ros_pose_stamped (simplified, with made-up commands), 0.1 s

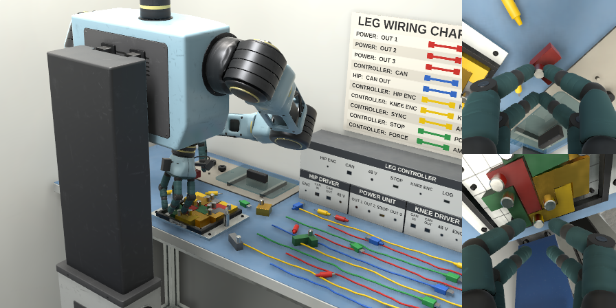R 208 116 56, -26 -1 -97, -33 -94 9, 23, tips 19 -22 131, 19 18 131, -19 17 131, -19 -17 131. L 411 223 71, 5 -6 -100, 78 62 0, 6, tips 19 11 130, 19 -11 131, -19 -5 130, -19 6 130. Base. Camera -854 -944 787, 72 59 -37, 64 -77 1
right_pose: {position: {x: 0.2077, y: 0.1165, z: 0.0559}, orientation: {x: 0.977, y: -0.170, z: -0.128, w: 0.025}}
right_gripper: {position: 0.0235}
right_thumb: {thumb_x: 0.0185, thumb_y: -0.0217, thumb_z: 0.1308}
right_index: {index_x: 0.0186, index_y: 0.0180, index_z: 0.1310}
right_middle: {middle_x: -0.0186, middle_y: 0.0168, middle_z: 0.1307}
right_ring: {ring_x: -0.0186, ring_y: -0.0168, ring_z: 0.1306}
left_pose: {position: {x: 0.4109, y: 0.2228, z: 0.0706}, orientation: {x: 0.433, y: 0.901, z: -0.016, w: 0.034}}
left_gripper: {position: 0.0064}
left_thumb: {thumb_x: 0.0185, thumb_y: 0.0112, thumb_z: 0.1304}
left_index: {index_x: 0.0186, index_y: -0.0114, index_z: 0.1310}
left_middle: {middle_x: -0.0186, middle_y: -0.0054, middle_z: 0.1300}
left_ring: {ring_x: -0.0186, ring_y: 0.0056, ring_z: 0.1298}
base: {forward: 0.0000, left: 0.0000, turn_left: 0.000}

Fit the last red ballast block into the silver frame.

right_pose: {position: {x: 0.2127, y: 0.1008, z: 0.0814}, orientation: {x: 0.984, y: -0.123, z: -0.123, w: 0.030}}
right_gripper: {position: 0.0203}
right_thumb: {thumb_x: 0.0185, thumb_y: -0.0183, thumb_z: 0.1313}
right_index: {index_x: 0.0186, index_y: 0.0188, index_z: 0.1312}
right_middle: {middle_x: -0.0186, middle_y: 0.0179, middle_z: 0.1306}
right_ring: {ring_x: -0.0186, ring_y: -0.0177, ring_z: 0.1305}
left_pose: {position: {x: 0.3867, y: 0.2090, z: 0.1049}, orientation: {x: 0.611, y: 0.791, z: -0.024, w: 0.030}}
left_gripper: {position: 0.0000}
left_thumb: {thumb_x: 0.0185, thumb_y: -0.0038, thumb_z: 0.1234}
left_index: {index_x: 0.0196, index_y: 0.0126, index_z: 0.1180}
left_middle: {middle_x: -0.0186, middle_y: 0.0157, middle_z: 0.1180}
left_ring: {ring_x: -0.0186, ring_y: -0.0154, ring_z: 0.1178}
base: {forward: -0.0001, left: 0.0000, turn_left: 0.000}
